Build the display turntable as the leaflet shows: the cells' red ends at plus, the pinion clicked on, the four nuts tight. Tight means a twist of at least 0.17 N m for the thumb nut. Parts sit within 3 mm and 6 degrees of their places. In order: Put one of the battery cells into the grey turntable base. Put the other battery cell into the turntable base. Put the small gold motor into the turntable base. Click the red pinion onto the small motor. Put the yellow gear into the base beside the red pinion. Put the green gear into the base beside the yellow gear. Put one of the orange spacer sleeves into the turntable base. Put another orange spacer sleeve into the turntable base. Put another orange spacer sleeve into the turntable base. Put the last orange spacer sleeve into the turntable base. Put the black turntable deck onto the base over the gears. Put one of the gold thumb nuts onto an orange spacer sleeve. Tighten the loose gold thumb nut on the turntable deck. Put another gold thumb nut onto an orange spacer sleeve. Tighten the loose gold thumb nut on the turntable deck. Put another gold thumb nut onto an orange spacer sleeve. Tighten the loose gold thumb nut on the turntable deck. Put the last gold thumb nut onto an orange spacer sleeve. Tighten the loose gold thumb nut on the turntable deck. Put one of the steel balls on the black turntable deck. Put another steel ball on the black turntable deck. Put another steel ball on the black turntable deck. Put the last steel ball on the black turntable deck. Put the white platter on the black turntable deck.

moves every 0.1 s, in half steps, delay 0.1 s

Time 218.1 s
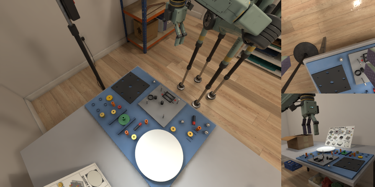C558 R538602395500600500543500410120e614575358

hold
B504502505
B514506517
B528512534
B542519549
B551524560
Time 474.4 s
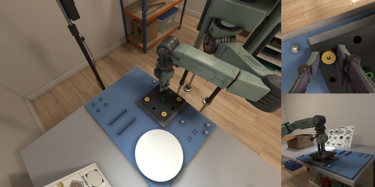C558 R527644351500600500557500418031e603587303

R502498501500386500500
R502500501502388501500
R500500500502388501500e506488505
R500500500500386500500
R500500500500388500500e500504497
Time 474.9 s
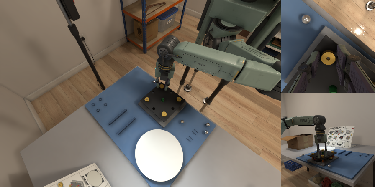C558 R527644351500600500600500503031e605579306

R501498498500386500500e503498500
R500500500502386501500e501514496
R500500497500388500500e502498501
R500500500500388500500e497510498
R501500498500388500500e502496501
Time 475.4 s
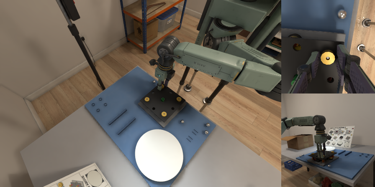C558 R527644351500600500552500585031e605580305

R500500500500386500500e500500500
R498500499500388500500e498494503
R499500502500386500500e500506497
R500500500500388500500e500500500
R502500501500390500500e498506499
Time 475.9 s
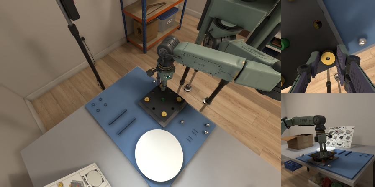C558 R527644351500600500456500590031e605580305

R500500500500388500500e500500500
R500500500500386500500e500494503
R501500498500386500500e499498502
R500502500500388500500e500498500
R499502502500394500500e499510494
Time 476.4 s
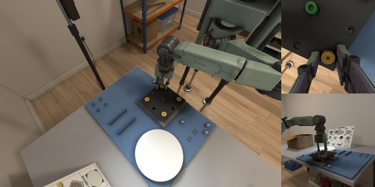C558 R527644351500600500401500513031e605579305

R499500502500430500500
R500500500
hold
hold
R500500500500506500479
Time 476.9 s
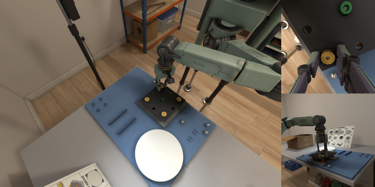C558 R527644351500600500404500472031e605580305

R500500500500516500500
R500500500500552500500
R502500501500586500500e493542487
R499498502500606500500
R499498502500610500500
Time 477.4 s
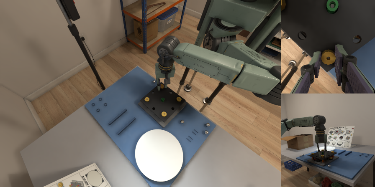C558 R527644351500600500401500514023e604587303

R499498502500612500500
R500498503500610500500e490544490
R500498503500610500500
R500498503500610500500e492522497
R500498503501610498500e498502499
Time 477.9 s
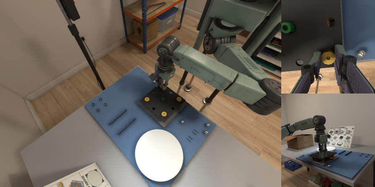C558 R527644351500600499457500590023e601596301

R500498503501610498500
R500498503501610498500e500496500
R500498503500610500500e503496500
R500498503500610500500e500500500
R502498501500610500500e502496501
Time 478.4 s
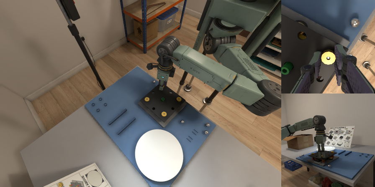C558 R527644351500600499551501586023e601597301

R502498501501610498500
R502498501501608498500e500498500
R500498503500610500500e499494502
R500498503500610500500
R502498501500612500500e502494501
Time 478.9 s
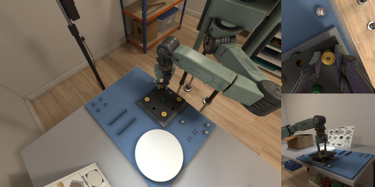C558 R527644351500600500600500508023e601597301

R500498500500612500500
R500498500500612500500e497502500
R502498501500612500500e498494503
R502498501500610500500
R500498500500610500500e500498500
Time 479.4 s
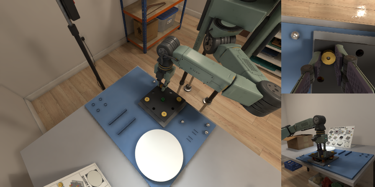C558 R527644351500600500562500421023e601597301

R497500500500610500500e499492502
R499500502500604500500
R500498500500568500500
R499500502500530500500
hold
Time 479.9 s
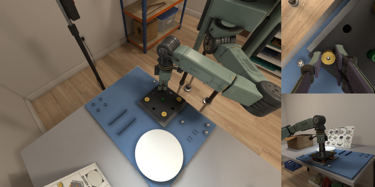C558 R527644351500600500489500401023e601598301

hold
R499500502502530501500
R499500502502556501500
R498500503502548501500
R499500502
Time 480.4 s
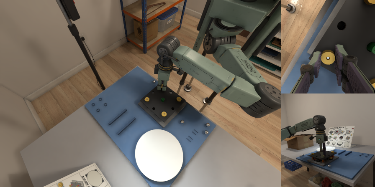C558 R527644351500600500465500406023e600601300

R500500500500504500500
hold
hold
R500500500500500500515
R500500500500500500510
hold
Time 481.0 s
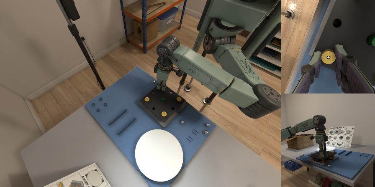C558 R527644351500600500462500408024e600601300

hold
hold
hold
R500492500
R498480499
R493470509
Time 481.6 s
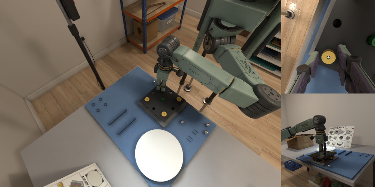C558 R527643351500600500462500408033e600600301

R484466530
R471478556
R460502580
R461534579
R475560554
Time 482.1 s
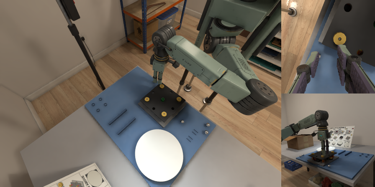C558 R520639363500600500462500408033e583594303

R490564523
R498550509
R500528503
hold
hold
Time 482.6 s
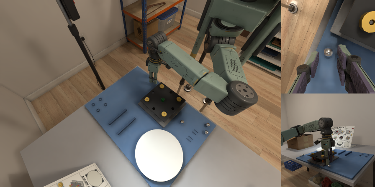C558 R518651368500600500462500408033e580599303

R500500500
hold
R500508500
R501518498
R501526498
R501524498
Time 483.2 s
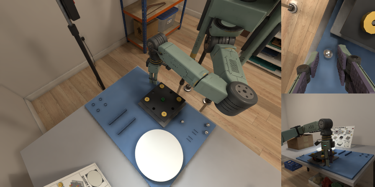C558 R518653368500600500462500408033e580601302

R501516498
R501508498
R500502500
hold
hold
R500500500500500500479
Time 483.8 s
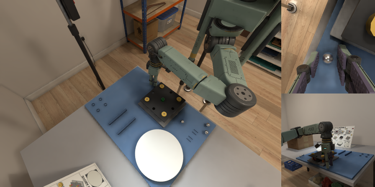C558 R518656368500600500462500408033e580602302

hold
hold
hold
hold
hold
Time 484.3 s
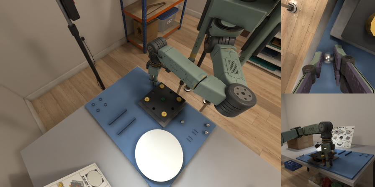C558 R518656368500600500462500408019e580602302

R500494500500500500492
R498482499
R496458499
R494430501
R494418485500492500500
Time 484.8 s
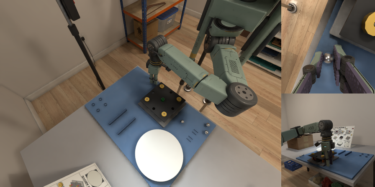C558 R518650368500600500462500408018e580598303

R495422455500478500500
R492444423500466500500
R490472400500462500500e558486495
R489500402498464499500
R491522421498470499500
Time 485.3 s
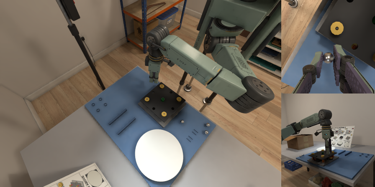C558 R516636352500600500484500401018e591592302

R494532452500480500500
R498532480
R499522494
R500512500
hold
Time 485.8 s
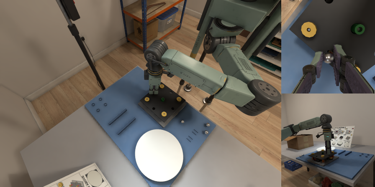C558 R515643343500600500496500400018e594596301

hold
hold
R500502497
R501504496
R501508496
R501508498
